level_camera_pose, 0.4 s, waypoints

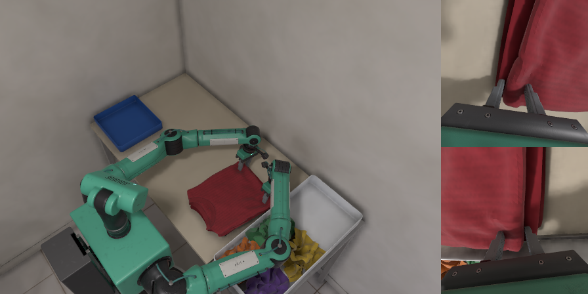R 220 1486 853, -16 98 -14, 75 21 63, 40. L 113 1485 1036, -16 98 -14, -75 -21 -62, 40. Base. Camera 1543, 0 79 61, 100 0 0
R555871463484598486575521563040 L528871509484598486425479438040 B500500500

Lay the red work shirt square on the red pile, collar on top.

R555872463484598486575521563033 L528872509484598487425479437033
